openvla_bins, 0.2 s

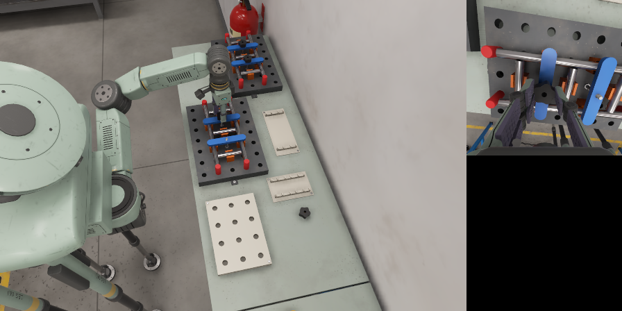R -43 -152 1181, 0 55 84, 33 79 -52, 32. Base. Camera 1006, 0 -55 -84

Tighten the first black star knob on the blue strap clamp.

129 127 128 128 128 128 94 128 128 128
